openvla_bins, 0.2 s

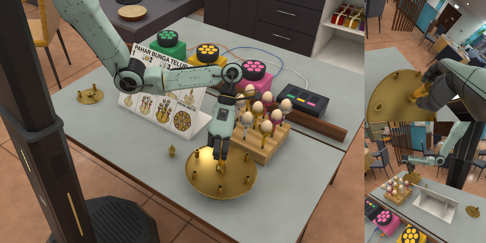R 143 97 1235, 0 75 66, -34 62 -71, 46, tips 19 24 149, 31 88 150, 8 89 150, -13 49 79. Base. Camera 1060, 0 -75 -66

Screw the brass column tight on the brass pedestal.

128 128 127 128 114 116 102 128 128 128 128 128 128 128 128 128 128 128 128 128 128 128
